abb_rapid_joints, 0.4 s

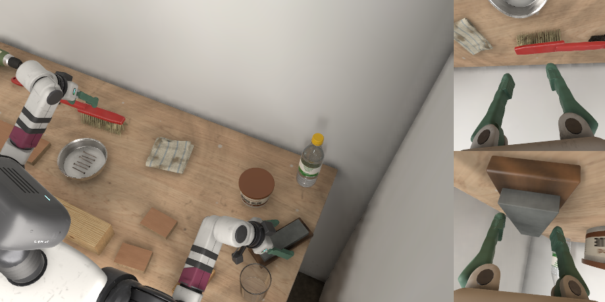R joints 11 -1 97 -32 -77 46, 483 -343 35, 50 -49 -72, 70 71 0, 83. L joints 37 32 104 36 -107 30, 563 321 200, 50 -8 -86, -12 98 -16, 60. Torso joints 832. Camera -79 -420 1213, 53 23 -81, 42 -91 2
T_ROB_R: MoveAbsJ [11.0,-0.8,97.2,-32.5,-76.9,46.3], vmax, fine, tool0;
T_ROB_R: g_MoveTo 83.4;
T_ROB_L: MoveAbsJ [37.3,31.9,104.3,35.8,-106.8,30.1], vmax, fine, tool0;
T_ROB_L: g_MoveTo 60.3;
Set_torso [831.7];

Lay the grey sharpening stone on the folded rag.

T_ROB_R: MoveAbsJ [11.0,-0.8,97.2,-32.5,-76.8,46.3], vmax, fine, tool0;
T_ROB_R: g_MoveTo 43.4;
